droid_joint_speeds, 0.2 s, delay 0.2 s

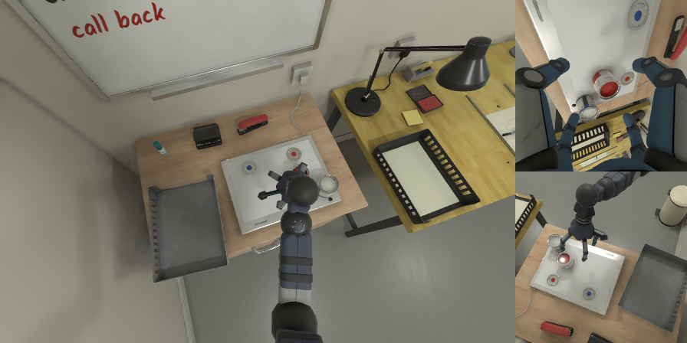R joints 22 16 91 8 -86 19, 438 -194 180, 33 -15 -93, 60 -73 32, 122, tips 0 -69 147, 69 0 147, 0 69 146, -69 0 146. Torso joints 518. Camera 253 -18 902, 34 -11 -93, -32 -95 0

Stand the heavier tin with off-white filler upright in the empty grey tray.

[0.13, -0.14, 0.04, 0.27, 0.34, 0.95, 0.19, 0.000, 0.000, 0.000, 0.000, 0.000, 0.000, 0.000, 0.000, 0.000, 0.000, 0.000, 0.000, 0.000]
